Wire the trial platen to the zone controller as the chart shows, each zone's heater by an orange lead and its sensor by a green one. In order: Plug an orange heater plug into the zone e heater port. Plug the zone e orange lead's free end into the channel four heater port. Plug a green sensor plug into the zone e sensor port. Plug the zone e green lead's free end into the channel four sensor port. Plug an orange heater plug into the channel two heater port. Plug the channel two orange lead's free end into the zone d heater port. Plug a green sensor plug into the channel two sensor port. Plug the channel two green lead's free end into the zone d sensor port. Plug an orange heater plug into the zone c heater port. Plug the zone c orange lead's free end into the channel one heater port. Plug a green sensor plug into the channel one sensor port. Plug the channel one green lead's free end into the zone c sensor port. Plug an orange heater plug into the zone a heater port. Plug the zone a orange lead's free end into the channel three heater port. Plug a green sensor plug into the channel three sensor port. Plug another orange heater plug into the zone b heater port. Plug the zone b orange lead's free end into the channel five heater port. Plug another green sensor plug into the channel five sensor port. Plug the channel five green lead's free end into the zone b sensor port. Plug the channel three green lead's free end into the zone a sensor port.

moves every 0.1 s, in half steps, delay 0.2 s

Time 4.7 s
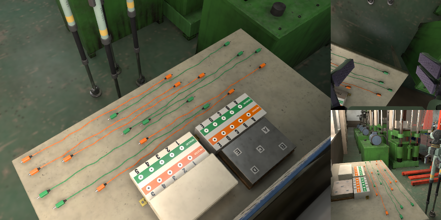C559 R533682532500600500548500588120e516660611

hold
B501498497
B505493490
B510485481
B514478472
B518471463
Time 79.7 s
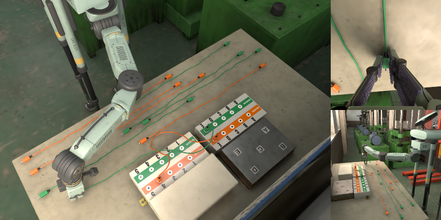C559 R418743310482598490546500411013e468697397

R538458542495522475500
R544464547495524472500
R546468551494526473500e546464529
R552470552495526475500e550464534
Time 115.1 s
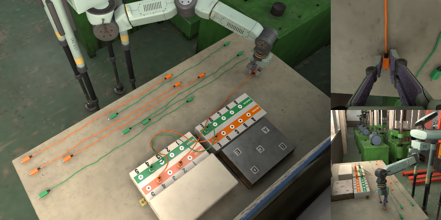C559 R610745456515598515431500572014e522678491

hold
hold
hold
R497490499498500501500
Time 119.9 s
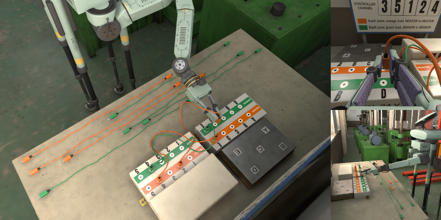C559 R551720377555519419418499443013e516674513

R517514479
hold
R502502496
hold
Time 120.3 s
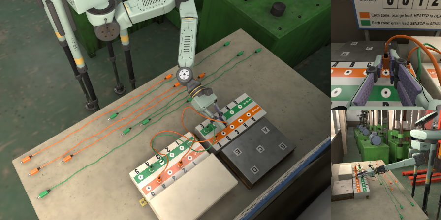C559 R557724371559521422420499440013e520676503

hold
R501504497
R501508497499500498500
R499510498
R500510500
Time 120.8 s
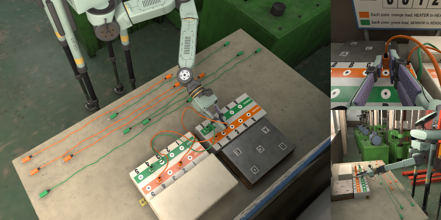C559 R557725371558521422420499440013e520677502

R500508500
R500508500
R499508498
R499506498
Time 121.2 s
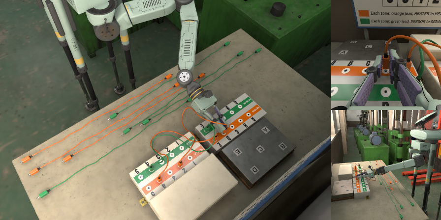C559 R557727371559521422420499440013e520679502

R499506498
hold
hold
hold
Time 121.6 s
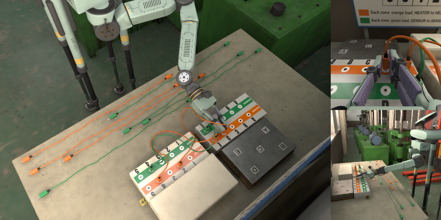C559 R557728371559520422420500440013e521680502

R499506498
R499510498501500502500
R499514498502500503500
R499514498
R499516498502502503500
R499520498
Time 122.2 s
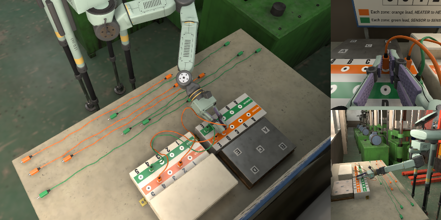C559 R557728371559520422420500440013e521681502

R501522497503500505500
R501520497
hold
hold
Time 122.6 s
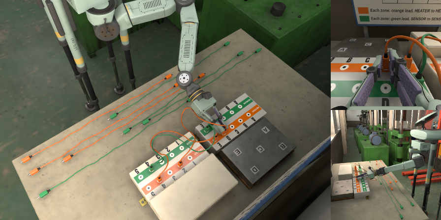C559 R557729371559521422420500440013e521682502

R499512498502500503500
R499506498501500502500
R499500498500502500500
R499496498
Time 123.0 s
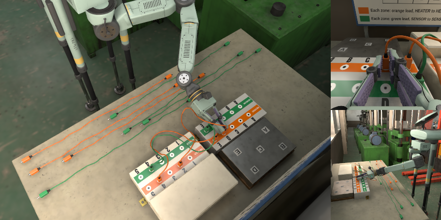C559 R557729371559520422420500440013e521682502

hold
R499496498500500500500
hold
hold
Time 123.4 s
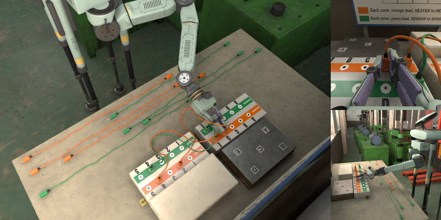C559 R557729371558521422420500440013e521681502

R497498499498500501514
R497498499498500501508
hold
hold
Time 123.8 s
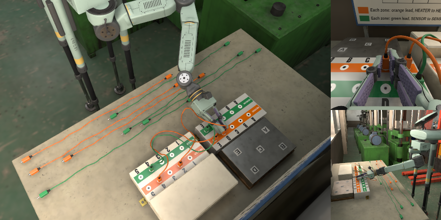C559 R557729371558521422420499440016e521681502

hold
hold
hold
R496502505
R490500514
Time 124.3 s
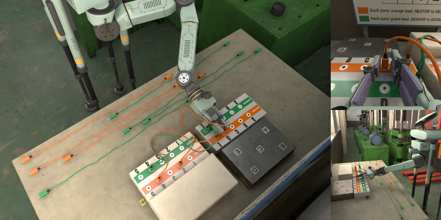C559 R556729371558521422420499440021e521681502

R480492528
R474482537
R474474540
R476470536
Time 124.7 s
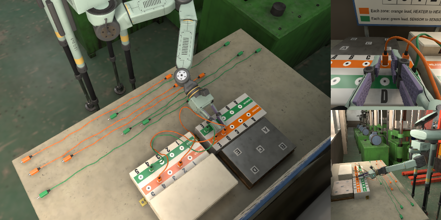C559 R554728375558521422420499440021e520680505

R482476524
R489484512
R496492505
hold
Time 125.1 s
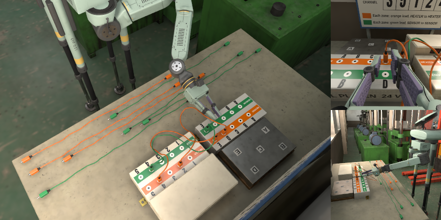C559 R549722381558521422420499440021e516675512

hold
hold
R495496503
R486490507
R467484508501494504500
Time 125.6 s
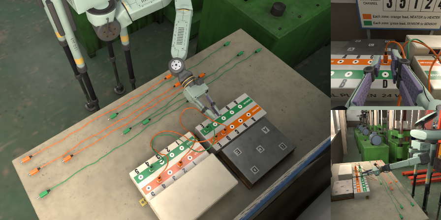C559 R549722382558521422420499440021e516674513

R451480502501488512500e497474485
R429480485501484519500e510488464
R417486474502480525500e524510443
R412492466503478529500e528510416
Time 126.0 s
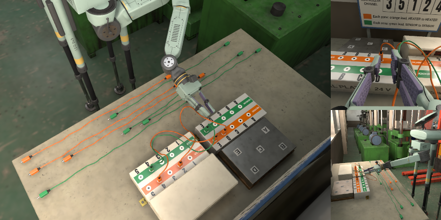C559 R540718383561524425424495436021e515670512

R411498461503478529500
R412498458503478529500
R410498457501478531500
R417500455501480531500
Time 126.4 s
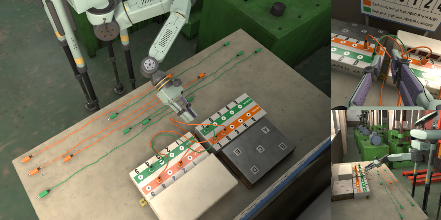C559 R522717375566539435437481425021e519670497

R421502454501482531500
R420502453501482531500e489504391
R417504455501482531500e483504396
R418504457501484531500
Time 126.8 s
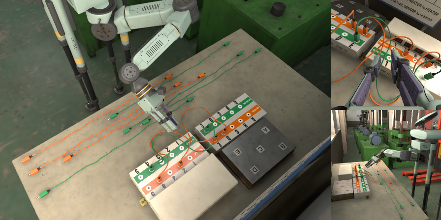C559 R504717366564554445454470417021e521671473

R415504456502484532500e472500408
R414502454504484531500e466494410
R414500454503484529500e463502414
R418502457503486529500e466516421
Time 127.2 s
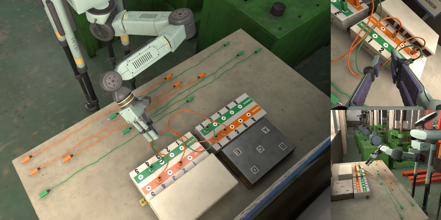C559 R486717357556569454473463411021e516672452

R417506455504486531500e463520424
R418506457504484531500e459520429
R415506456504484531500e456520431
R416504458503484529500e455520436
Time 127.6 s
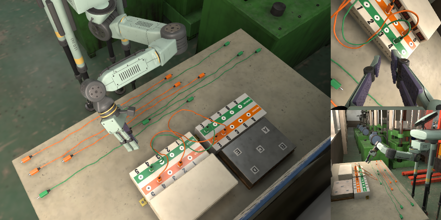C559 R468718347544581462492461408021e508674434

R413504457503484529500e453520438
R414506459506484530500e451520441
R415504461506484530500e447518446
R413508460506482530500e444522449
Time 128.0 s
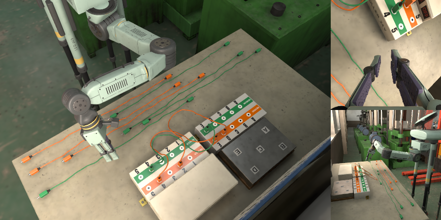C559 R450719338530591469511465407021e498678420

R412508458506480530500e442522450
R411508461507480529500e440520454
R415508463506480527500e440518458
R415510463506478527500e438518462
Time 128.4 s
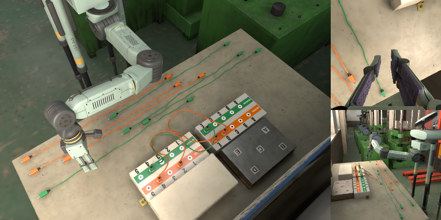C559 R431721329513597478532475408021e486682408

R414510462506478527500e439518466
R415514463505478525500e438520469
R415514463507478524500e438516472
R416520465505480521500
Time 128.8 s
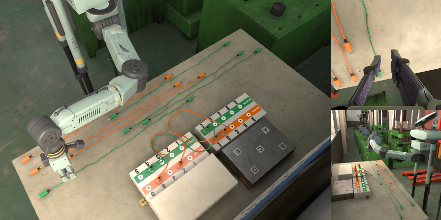C559 R413723321496599484549488414021e472686400

R419524465504482517500
R431530472502488511500
R448532480
R468528488
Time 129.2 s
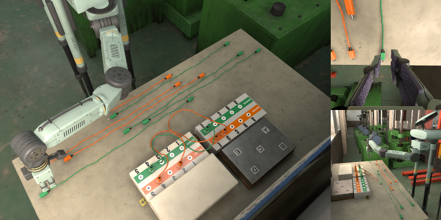C559 R396727314485598488562500422021e457689394

R485522496
hold
hold
hold
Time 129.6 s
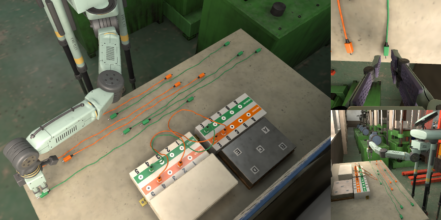C559 R389733312484598488563500422021e450692392

hold
R500506500
R500514500
R499528498500502500500
R501540497498504501500e510516500
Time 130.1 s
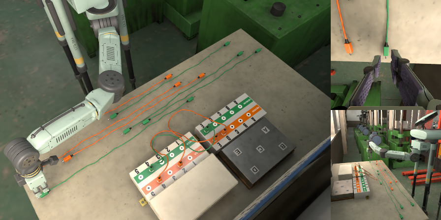C559 R390733312484598487563500422021e450692392

R502546499
R503544501
R502532499
R499522498
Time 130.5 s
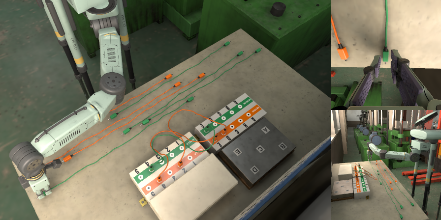C559 R390740312483598487561500421021e452696392

R499510498
hold
hold
R499500503
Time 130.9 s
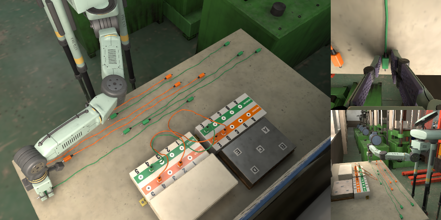C559 R390745312483598487561500421021e452699392

hold
hold
hold
R498500501500502500479
hold
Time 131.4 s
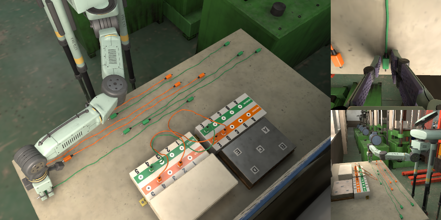C559 R390745312483598487561500421021e453699392

R500500500500500500500
hold
hold
hold
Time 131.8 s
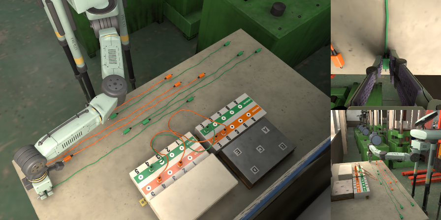C559 R390745312483598487561500421014e453699392

hold
hold
R501492502
R505482504
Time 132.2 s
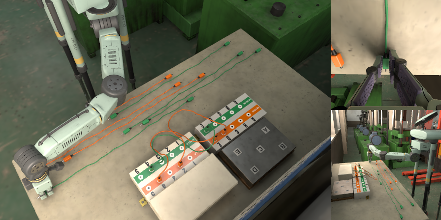C559 R390745312483598487561500421013e453699392

R516468513498506494500
R528460524498512489500
R546458536494518484500e549470512
R561458543493524478500e561466519
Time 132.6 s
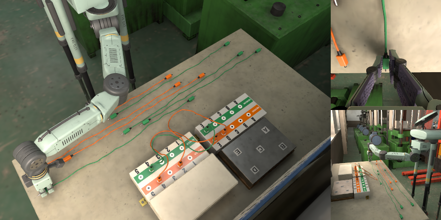C559 R392741314485598486559497419013e454697393

R564464548493526476500e557468520
R564468548495526475500e556470522
R568472548495526472500e554472526
R570474547495526472500e553470529
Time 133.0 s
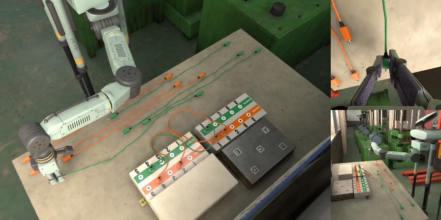C559 R404733323498598482543484411013e466691397

R571480548497526473500e552472530
R571480548498524472500e551470533
R575480551500524471500e551470536
R577480550500524471500e549452544
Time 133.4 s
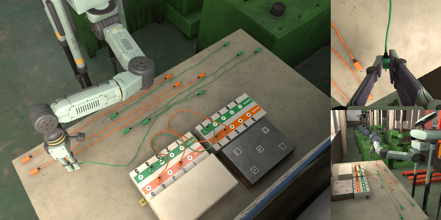C559 R419727333513596476521474406013e478685403

R578480548501522470500e546438551
R582480551503522469500e544444555
R583480548504522471500e543458553
R585484544504522471500e543468553
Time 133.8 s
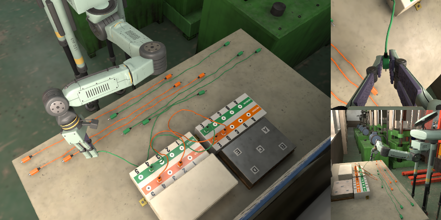C559 R435723344529591472499471404013e489676412

R585484539504520471500e540470555
R583486538504520471500e535472556
R580488533503522469500
R578488530501522470500e535488556
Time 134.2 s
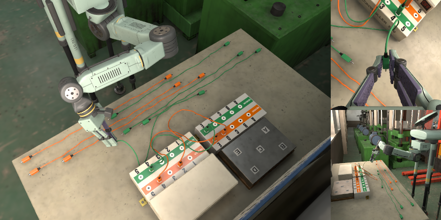C559 R453720353543584468478476406013e499668424

R573490526499522469500e534496554
R569492521497522471500e529490558
R563494515495520472500
R562498509494522470500
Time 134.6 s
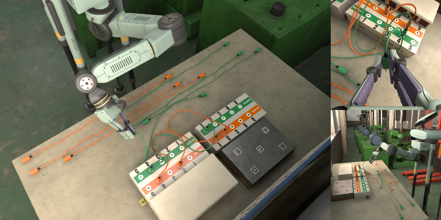C559 R469717359555573460458483411013e507665437

R558500504492522470500e527508551
R555502499488522472500e534530550
R551502497487522473500e534540550
R549500494487520473500e525524548
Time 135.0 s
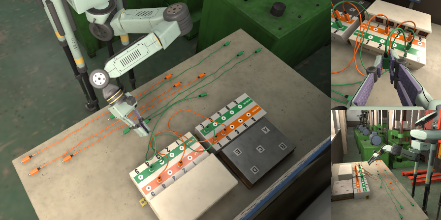C559 R482717361562558447441490420013e512663448

R543504488485520474500
R540506480484520472500
R544512473482520473500
R549516465483518475500
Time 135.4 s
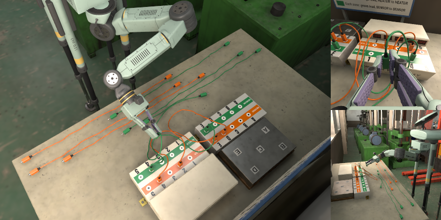C559 R492717359562540433428495430013e517669458

R545522460488514482500
R539526457493508490500
R530522465495504496500
R517514479
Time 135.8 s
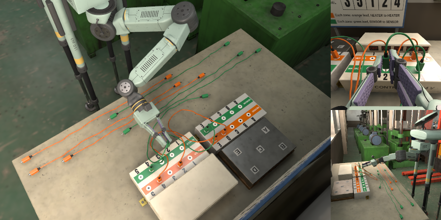C559 R501721351559523423421500439013e520673462

R508506490
hold
hold
hold
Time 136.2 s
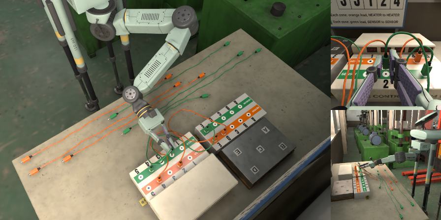C559 R505724347558521422420500440013e520676461

R500504500
R500508500
R500508500
R500508500
R500508500
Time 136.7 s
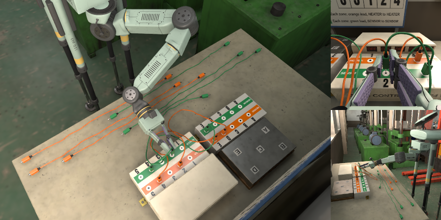C559 R505725347559521422420500440013e520677461

R500510500
R500510500
R500508500
hold
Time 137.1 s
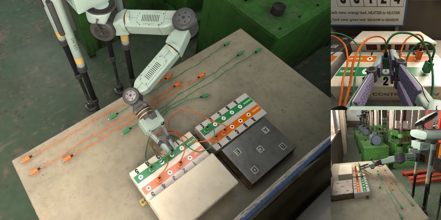C559 R505726347559521422420500440013e520678460

R501502502503500501500
hold
hold
R498504501
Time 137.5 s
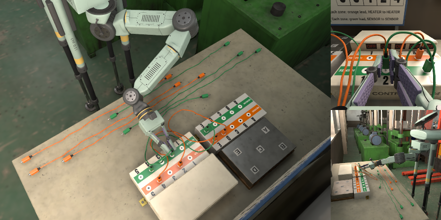C559 R505727347558521422420500440013e520679460

R498508501
R498510501
R500512500
R501512502504500502500
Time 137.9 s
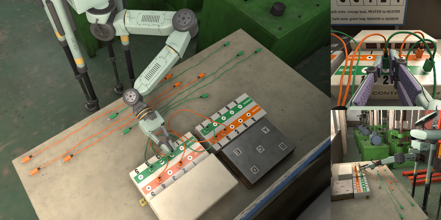C559 R505728347559521422420500440013e520679460

R501514502
R501516502
R501518502
R501520502505500504500
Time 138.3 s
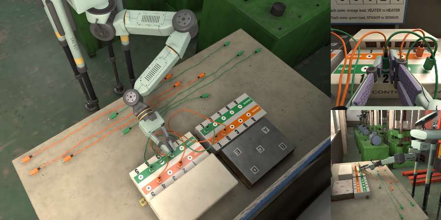C559 R505729347558521422420501440013e521679460

R500518500
R500518500
hold
hold
